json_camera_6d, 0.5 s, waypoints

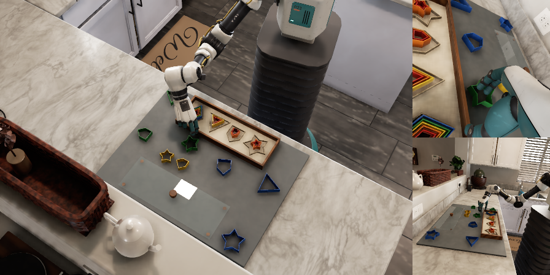R -65 -52 1877, 0 53 85, 37 79 -49, 62, tips 15 9 124, 24 85 125, 7 85 126, -10 41 65, -22 39 59. Base. Camera 1642, 1 -53 -85
{"arm": {"position": [-0.065, -0.052, 1.877], "rotation": [0.929, -0.315, 0.193, 0.369, 0.787, -0.494], "gripper": 0.062, "thumb": [0.015, 0.009, 0.124], "index": [0.024, 0.085, 0.125], "middle": [0.007, 0.085, 0.126], "ring": [-0.010, 0.041, 0.065], "little": [-0.022, 0.039, 0.059]}, "base": [0.000, 0.000, 0.000]}

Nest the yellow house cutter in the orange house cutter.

{"arm": {"position": [-0.100, 0.076, 1.806], "rotation": [0.968, -0.210, 0.135, 0.250, 0.820, -0.516], "gripper": 0.062, "thumb": [0.016, 0.009, 0.124], "index": [0.024, 0.086, 0.125], "middle": [0.006, 0.086, 0.126], "ring": [-0.010, 0.040, 0.066], "little": [-0.022, 0.039, 0.059]}, "base": [0.000, 0.000, 0.000]}
